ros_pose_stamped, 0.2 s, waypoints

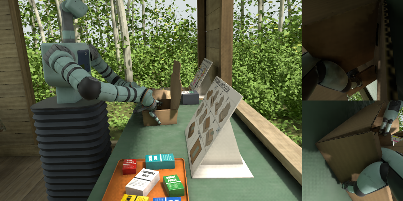R 488 -134 18, 43 0 -90, -6 100 -3, 11, tips 11 28 104, 17 49 103, 4 55 103. L 488 124 48, 84 27 -47, -28 96 4, 0, tips 11 -32 104, 18 -41 104, 2 -43 105. Base. Camera 556 -1359 434, -8 97 -24, 100 7 -6
right_pose: {position: {x: 0.4875, y: -0.1340, z: 0.0184}, orientation: {x: -0.031, y: 0.975, z: -0.007, w: 0.220}}
right_gripper: {position: 0.0112}
right_thumb: {thumb_x: 0.0108, thumb_y: 0.0280, thumb_z: 0.1042}
right_index: {index_x: 0.0171, index_y: 0.0489, index_z: 0.1030}
right_middle: {middle_x: 0.0037, middle_y: 0.0547, middle_z: 0.1028}
left_pose: {position: {x: 0.4884, y: 0.1242, z: 0.0477}, orientation: {x: -0.111, y: 0.850, z: 0.092, w: 0.506}}
left_gripper: {position: 0.0000}
left_thumb: {thumb_x: 0.0110, thumb_y: -0.0323, thumb_z: 0.1045}
left_index: {index_x: 0.0178, index_y: -0.0410, index_z: 0.1035}
left_middle: {middle_x: 0.0025, middle_y: -0.0431, middle_z: 0.1055}
base: {forward: 0.0000, left: 0.0000, turn_left: 0.000}

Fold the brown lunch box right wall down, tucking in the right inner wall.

right_pose: {position: {x: 0.4873, y: -0.1331, z: 0.0017}, orientation: {x: -0.042, y: 0.972, z: 0.014, w: 0.232}}
right_gripper: {position: 0.0000}
right_thumb: {thumb_x: 0.0149, thumb_y: 0.0507, thumb_z: 0.0950}
right_index: {index_x: 0.0169, index_y: 0.0450, index_z: 0.1008}
right_middle: {middle_x: 0.0037, middle_y: 0.0545, middle_z: 0.1027}
left_pose: {position: {x: 0.4922, y: 0.1271, z: 0.0363}, orientation: {x: -0.113, y: 0.848, z: 0.097, w: 0.509}}
left_thumb: {thumb_x: 0.0179, thumb_y: -0.0677, thumb_z: 0.0837}
left_index: {index_x: 0.0155, index_y: -0.0237, index_z: 0.0936}
left_middle: {middle_x: 0.0047, middle_y: -0.0301, middle_z: 0.0983}
base: {forward: 0.0000, left: 0.0001, turn_left: 0.000}
